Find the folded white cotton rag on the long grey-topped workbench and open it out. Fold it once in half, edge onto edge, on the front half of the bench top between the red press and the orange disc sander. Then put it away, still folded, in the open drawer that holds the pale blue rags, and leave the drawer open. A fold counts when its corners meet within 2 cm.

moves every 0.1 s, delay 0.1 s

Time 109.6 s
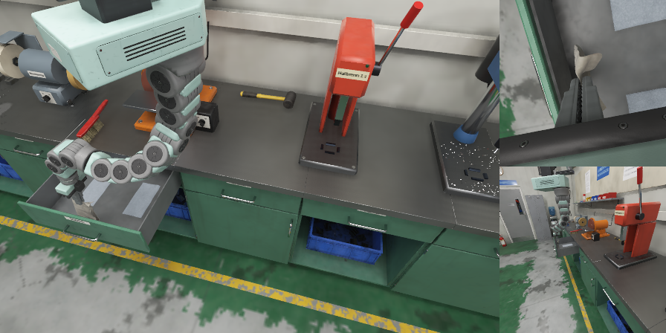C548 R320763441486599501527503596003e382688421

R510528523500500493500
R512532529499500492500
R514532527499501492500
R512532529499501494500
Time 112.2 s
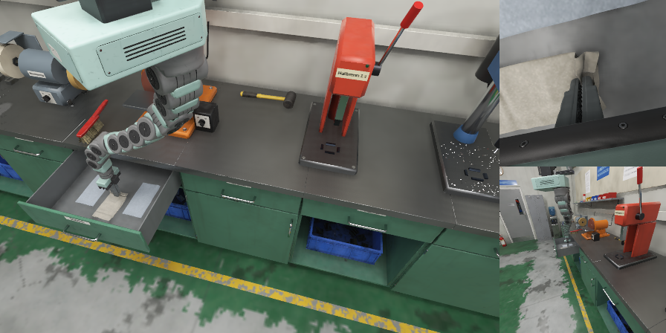C548 R334803482500600500528500596003e378699466

R500485502
R500486503
R500491502
R501497500
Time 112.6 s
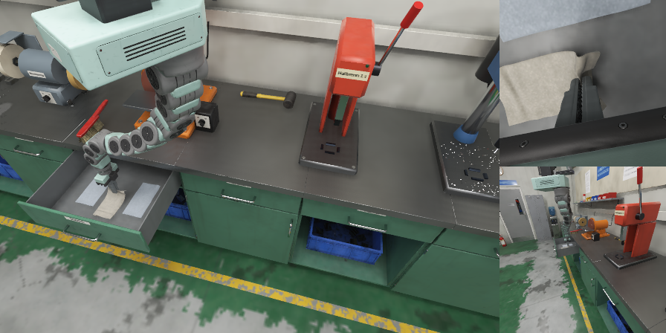C548 R334797483500600500528500596003e379699463

hold
hold
R499506499500499500500
R499511498
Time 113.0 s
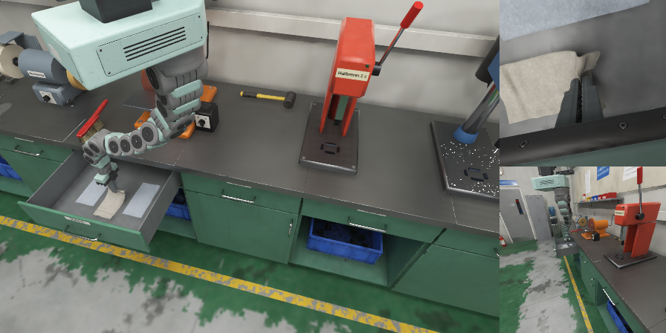C548 R334797483500600500528500596003e379699463

R499511495
R499509492
R497508491
R498508492
